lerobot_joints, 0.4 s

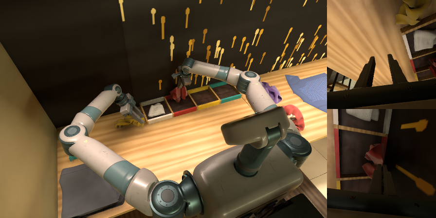R joints 85 23 -87 67 68 -73 -42, 847 -175 165, 39 -2 -92, 92 -3 39, 2. L joints 89 38 -96 80 119 -73 106, 659 162 171, -17 -47 -87, 94 -34 0, 35. Torso joints 733. Base. Camera -118 326 1097, 63 -25 -73, -37 -93 -1
{"right_j1.pos": 85.1, "right_j2.pos": 23.5, "right_j3.pos": -87.2, "right_j4.pos": 67.2, "right_j5.pos": 68.4, "right_j6.pos": -73.3, "right_j7.pos": -41.6, "right_grip.pos": 2, "left_j1.pos": 89.0, "left_j2.pos": 38.4, "left_j3.pos": -96.2, "left_j4.pos": 80.2, "left_j5.pos": 119.1, "left_j6.pos": -73.2, "left_j7.pos": 105.5, "left_grip.pos": 27, "t1.pos": 733.3, "forward.pos": 0.0, "left.pos": 0.0, "turn_left.pos": 0.0}

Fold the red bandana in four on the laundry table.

{"right_j1.pos": 81.7, "right_j2.pos": 24.8, "right_j3.pos": -89.2, "right_j4.pos": 70.4, "right_j5.pos": 61.5, "right_j6.pos": -66.7, "right_j7.pos": -36.7, "right_grip.pos": 0, "left_j1.pos": 88.9, "left_j2.pos": 38.4, "left_j3.pos": -96.2, "left_j4.pos": 80.2, "left_j5.pos": 119.0, "left_j6.pos": -73.0, "left_j7.pos": 105.5, "left_grip.pos": 27, "t1.pos": 734.7, "forward.pos": 0.0, "left.pos": -0.1, "turn_left.pos": 0.0}
